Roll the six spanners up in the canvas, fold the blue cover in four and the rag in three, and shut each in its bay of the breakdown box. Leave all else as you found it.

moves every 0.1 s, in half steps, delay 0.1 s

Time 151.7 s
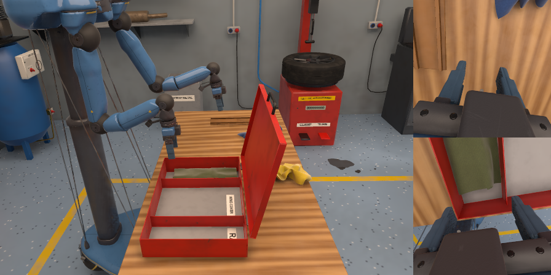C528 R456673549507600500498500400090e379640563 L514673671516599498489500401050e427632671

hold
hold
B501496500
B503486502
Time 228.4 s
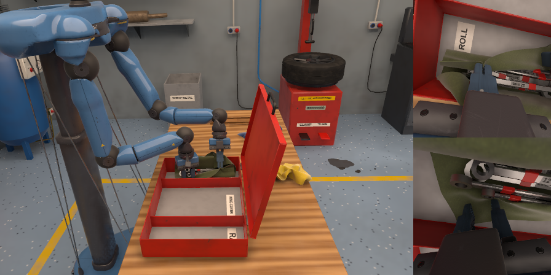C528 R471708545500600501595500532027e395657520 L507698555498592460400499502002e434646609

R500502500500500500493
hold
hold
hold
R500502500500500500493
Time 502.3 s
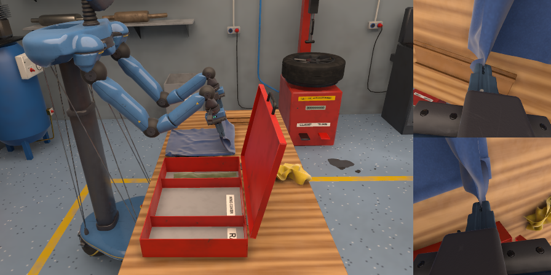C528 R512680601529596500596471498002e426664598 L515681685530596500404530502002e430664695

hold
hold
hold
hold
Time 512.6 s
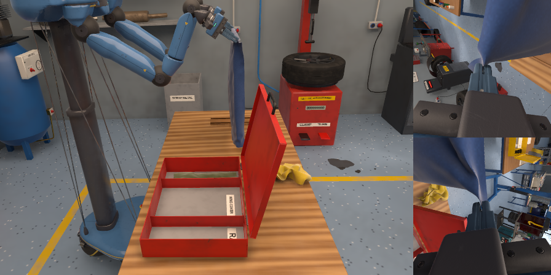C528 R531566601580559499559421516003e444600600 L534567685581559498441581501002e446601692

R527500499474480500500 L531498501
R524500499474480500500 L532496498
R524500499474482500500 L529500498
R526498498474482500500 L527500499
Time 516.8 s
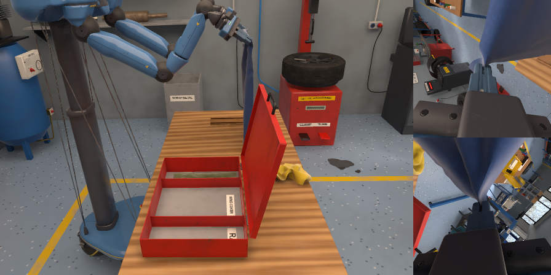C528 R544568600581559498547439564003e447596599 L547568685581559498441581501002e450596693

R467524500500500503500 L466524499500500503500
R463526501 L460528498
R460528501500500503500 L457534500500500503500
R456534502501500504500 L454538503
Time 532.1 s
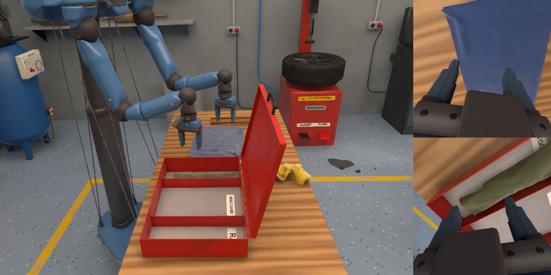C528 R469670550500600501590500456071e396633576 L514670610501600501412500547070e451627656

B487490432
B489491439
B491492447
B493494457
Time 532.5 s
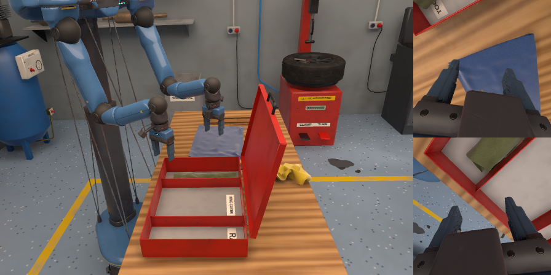C528 R443670533501600501580500440071e376633572 L498669583501600501422501563070e446627640

B494495467
B496497479
B499499491
hold
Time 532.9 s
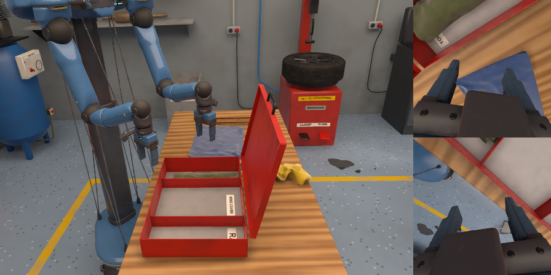C528 R433670528501600501575500434071e369633571 L492669574501600501427501568070e443627635

hold
hold
hold
hold
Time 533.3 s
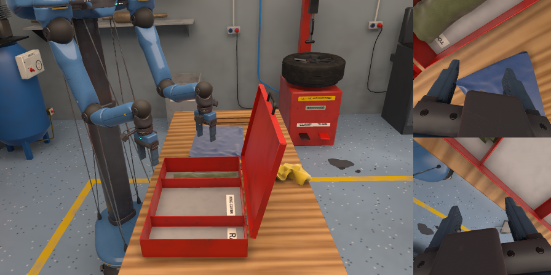C528 R434670528500600500575500434071e369633571 L493670574501600500427500568070e444627635

R503498520500502500503 L505498506500492500503
R512498541500502500495 L515500513500484500497
R518498559500502500500 L525502519500478500500
R524496573500504500492 L530504522500474500493
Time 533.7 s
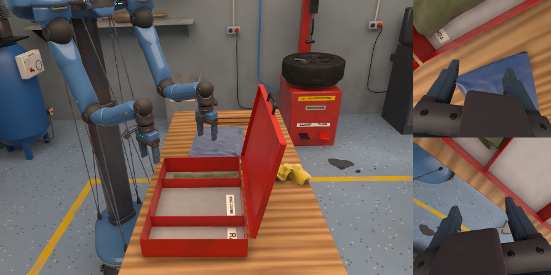C528 R435670534501600500575500433071e369633573 L495670576501600501422500562073e444627636

R528498582500506500500 L532508525500470500500
R532500587500506500495 L531510527500466500500
R530502588502504499500 L531510527500464500500
R529506586502504499496 L532510525500464500495
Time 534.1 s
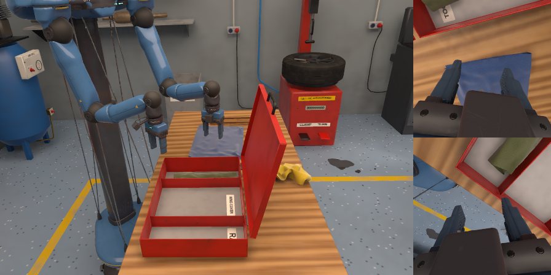C528 R442670555501600500572499430060e369634579 L503672582500600501407500538064e447627638

R536510586503506500500 L534512524500466500500
R543512588503506500497 L537514525500466500500
R545516587500506500500 L536514523500466500500
R544522585500506500497 L534516524500464500495
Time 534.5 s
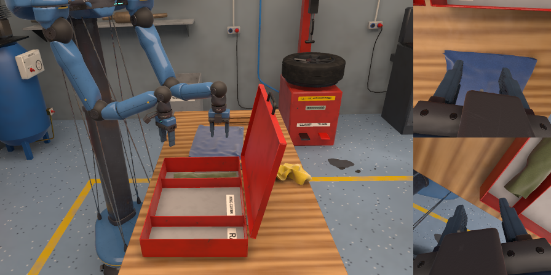C528 R450672572500600500569500427053e372633583 L509674587500600501401500515059e450626639

R545528581502504499500 L536518523500464500500
R545534577502504499497 L536520523502466499500
R547540570502506499500 L534522521500466497500
R548544564502506499500 L530524519499466498495
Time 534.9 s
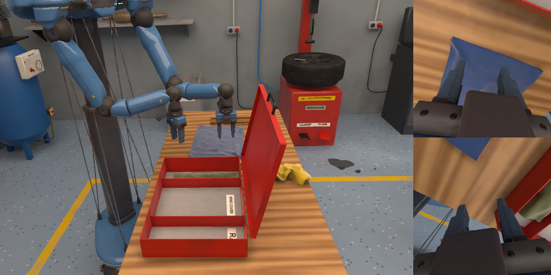C528 R460679590500600500566500425047e379631587 L517679592500600501401500487054e454625640

R545544554502504499500 L531524517500464500500
R539542543502504499497 L533526513500464500500
R533534530 L530528512500466500500
R526524520 L525530513500468500496
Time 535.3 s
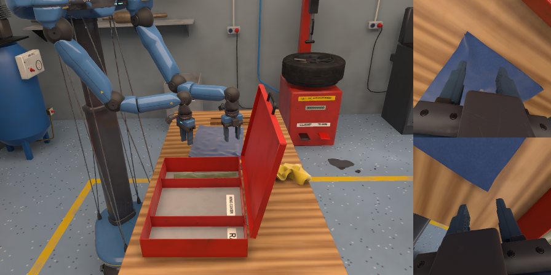C528 R469689602500600501563500422044e389626592 L524685596500600501408500461049e458623640

R513512510 L525524509500470500500
L521520507500474500500
R499500498 L516516505499480498500
R499500498500502500500 L511514504499486498500
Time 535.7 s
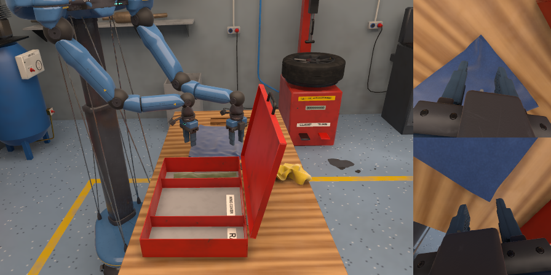C528 R471691604501600501563500422044e392624593 L530691598499600501419500442045e462620639

L505506504500492500500
L501500502500498500503
L500500500
hold
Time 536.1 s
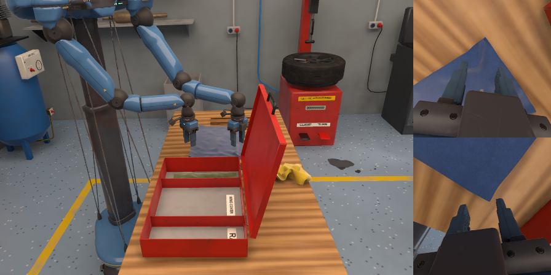C528 R471692603500600501562500422044e392624593 L531692598499600500422500438047e464620639

L500498500502500499496
hold
L499500498500500500500
L500500500500500500506
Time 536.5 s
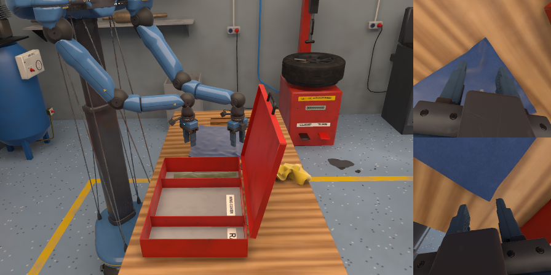C528 R471691603500600501562500422044e392624593 L531692598500600501422500438048e464619639

hold
R502502499 L500502500
R506514498 L502514499
R510530497500500500503 L503530498
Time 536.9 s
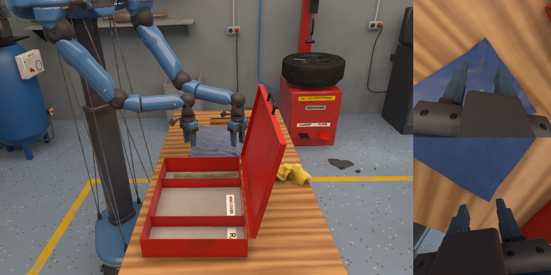C528 R472692603501600501562500422044e393624593 L531693598500600501422500438044e464619639

R511542494 L503542498
R511548491 L503548498500500500503
R508548494500500500495 L503546498
R508544497 L500542497500500500495
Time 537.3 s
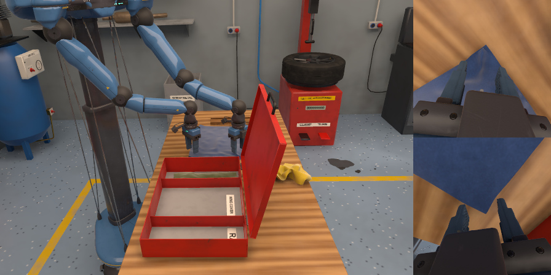C528 R474702602500600501562501422047e397621593 L532703597499600501422500438047e467616637

R506534498 L500536497
R502524499500500497505 L500528497
R500518500 L500516500499500498505
R498512501 L500508500
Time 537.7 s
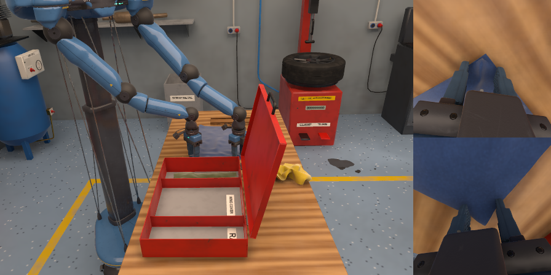C528 R475709601501600501562500422042e403617593 L532710597499600501422500438042e474609633

L498504501
hold
hold
hold
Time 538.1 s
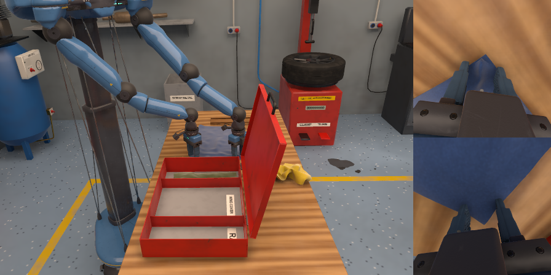C528 R475710602502600501562500422042e403616593 L532710597500600501422501438042e475608632

hold
R497504500500500503493 L500504500501500502493
hold
L500504500500500500500
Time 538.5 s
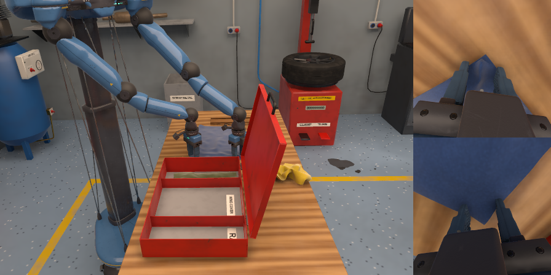C528 R475710601501600500562500422036e404616594 L532710597499600501422500438042e477605631

L498504501500500500504
hold
R498504501500500500497
R498504501500500500509
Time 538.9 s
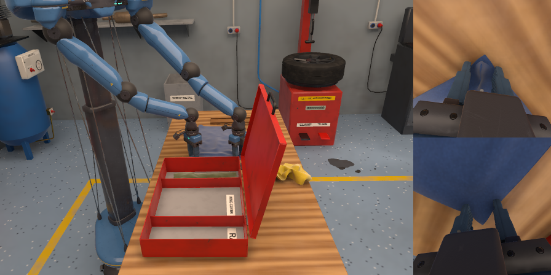C528 R475710601501600500562499422033e403616594 L532710597500600501422500438036e476606631

L500504503500500500497
hold
hold
R497504500 L498504501500500500509
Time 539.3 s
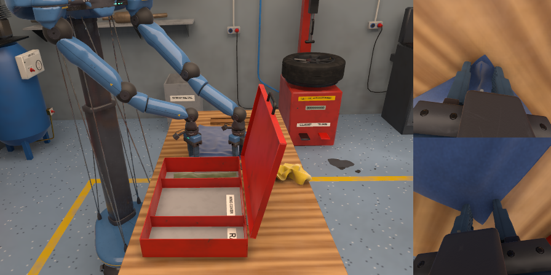C528 R475710602502600500562499422034e403616594 L532710597500600501422500438036e476607631

hold
hold
R497504500501500502494 L498504501500500500493
hold
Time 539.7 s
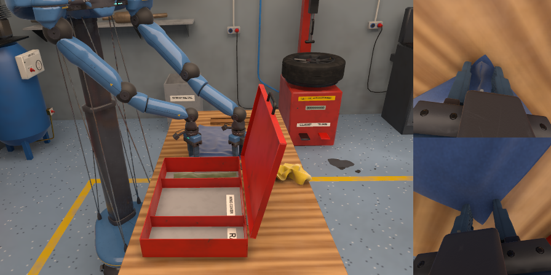C528 R475710602502600501562499422035e403616593 L532710597500600501422500438035e475607632

hold
R497504500500500503497 L498504501500500500504
hold
hold
